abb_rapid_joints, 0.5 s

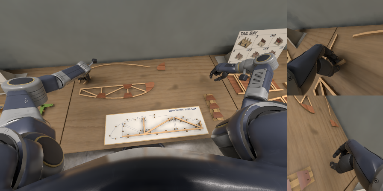R joints 70 51 -40 57 66 -89 -74, 466 -507 146, 0 0 -100, 77 64 0, 6, tips 15 32 124, 16 62 126, 6 44 75, -10 40 66, -21 39 60. L joints 33 69 -115 41 49 -49 92, 636 386 24, 0 0 -100, -61 -79 0, 4, tips 15 -35 124, 24 -54 126, 6 -55 126, -10 -40 63, -21 -39 56. Torso joints 734. Base. Head -6 63. Camera 98 -7 715, 45 -4 -89, -10 -100 0
T_ROB_R: MoveAbsJ [70.1,50.6,-40.3,57.3,66.2,-88.9,-74.1], vmax, fine, tool0;
T_ROB_R: g_MoveTo 6.1;
T_ROB_R: Set_thumb [15.0,31.9,124.0];
T_ROB_R: Set_index [15.7,62.4,125.8];
T_ROB_R: Set_middle [5.9,43.7,74.6];
T_ROB_R: Set_ring [-9.6,40.2,65.8];
T_ROB_R: Set_little [-21.2,39.1,59.6];
T_ROB_L: MoveAbsJ [32.6,68.6,-115.1,40.8,48.6,-49.4,92.4], vmax, fine, tool0;
T_ROB_L: g_MoveTo 4.0;
T_ROB_L: Set_thumb [14.6,-35.4,124.3];
T_ROB_L: Set_index [24.0,-54.1,125.7];
T_ROB_L: Set_middle [6.1,-54.7,125.5];
T_ROB_L: Set_ring [-9.9,-40.0,62.7];
T_ROB_L: Set_little [-20.9,-39.1,56.2];
Set_torso [734.4];
Set_base [0.0,0.0,0.0];
Set_head [-5.7,63.0];

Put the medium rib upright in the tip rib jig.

T_ROB_R: MoveAbsJ [70.1,50.6,-40.3,57.3,66.2,-89.0,-74.0], vmax, fine, tool0;
T_ROB_R: g_MoveTo 6.2;
T_ROB_R: Set_thumb [15.0,31.7,124.0];
T_ROB_R: Set_index [15.3,61.7,125.8];
T_ROB_R: Set_middle [5.8,43.7,74.8];
T_ROB_R: Set_ring [-9.7,40.4,65.4];
T_ROB_R: Set_little [-21.2,39.1,59.5];
T_ROB_L: MoveAbsJ [42.1,76.8,-116.5,66.0,44.0,-55.4,94.7], vmax, fine, tool0;
T_ROB_L: g_MoveTo 0.0;
T_ROB_L: Set_thumb [15.6,-43.9,122.0];
T_ROB_L: Set_index [23.0,-49.8,124.2];
T_ROB_L: Set_middle [5.8,-50.6,123.8];
T_ROB_L: Set_ring [-9.8,-41.0,57.3];
T_ROB_L: Set_little [-20.6,-39.7,52.2];
Set_base [-0.1,-0.1,0.0];
